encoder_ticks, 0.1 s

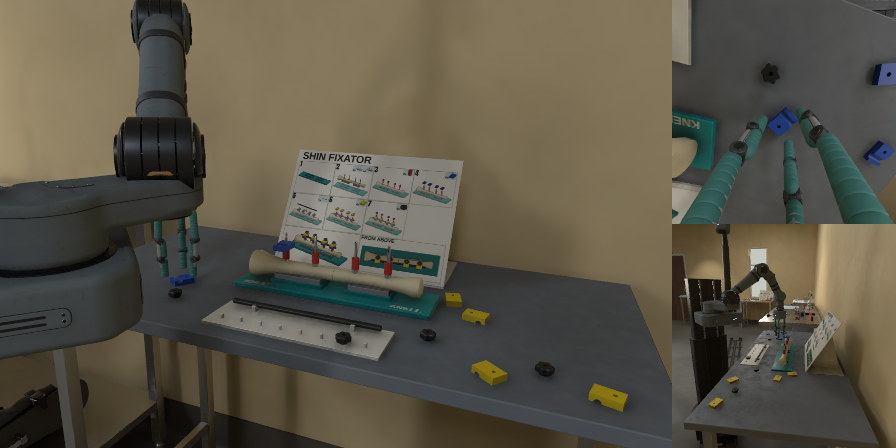R joints -22 -57 43 106 -9 36 -31, 277 422 886, 0 0 -100, -98 -18 0, 52. Torso joints 799. Base. Camera 109 -679 1273, 43 87 -26, 90 -44 2
1799,1401,2534,3257,1945,2458,1694,52,799,0,0,2048

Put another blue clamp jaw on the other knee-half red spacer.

1804,1395,2563,3259,1955,2419,1706,52,799,0,0,2048
